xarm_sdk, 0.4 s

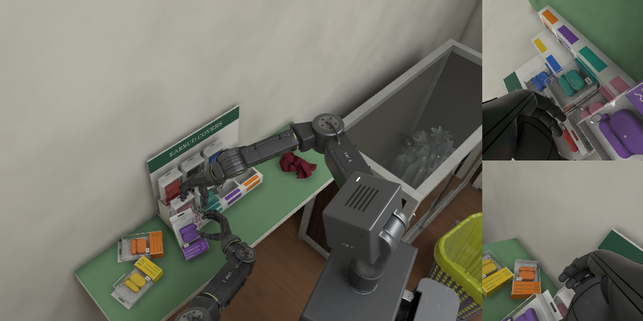R 569 -135 1106, -1 28 -96, 99 11 2, 55, tips 12 6 105, 18 74 106, 4 73 106, -10 74 102, -22 73 92. L 542 -139 991, 97 17 -16, -17 99 1, 45, tips 13 -9 105, 17 -74 106, 3 -59 105, -11 -67 102, -23 -65 92. Base. Camera 93 479 2207, 30 -57 -76, -87 -49 3
right.set_servo_cartesian([568.9, -134.6, 1106.3, 178.7, -16.4, 96.6])
right.set_gripper_position(581)
right.move_thumb(12.3, 5.6, 104.8)
right.move_index(17.8, 73.7, 105.6)
right.move_middle(3.7, 73.0, 105.5)
right.move_ring(-10.1, 73.8, 101.7)
right.move_little(-22.3, 72.7, 92.3)
left.set_servo_cartesian([541.9, -138.7, 990.8, 176.8, 80.9, -173.5])
left.set_gripper_position(478)
left.move_thumb(12.7, -8.6, 104.7)
left.move_index(17.3, -73.9, 105.6)
left.move_middle(3.3, -59.1, 105.5)
left.move_ring(-10.6, -66.7, 102.3)
left.move_little(-23.1, -64.6, 91.9)
base.move(0.0, 0.0, 0.0)

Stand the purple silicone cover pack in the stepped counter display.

right.set_servo_cartesian([568.9, -134.7, 1106.3, 178.7, -16.3, 96.6])
right.set_gripper_position(584)
right.move_thumb(12.3, 6.2, 104.7)
right.move_index(17.8, 73.2, 105.6)
right.move_middle(3.8, 72.4, 105.6)
right.move_ring(-10.0, 73.9, 101.6)
right.move_little(-23.0, 75.6, 91.0)
left.set_servo_cartesian([542.0, -138.8, 990.8, 176.6, 80.9, -173.7])
left.set_gripper_position(327)
left.move_thumb(12.7, -16.0, 104.7)
left.move_index(17.3, -67.1, 105.5)
left.move_middle(3.3, -49.3, 105.5)
left.move_ring(-10.6, -58.8, 102.3)
left.move_little(-23.1, -57.1, 91.9)
base.move(0.1, 0.0, 0.0)
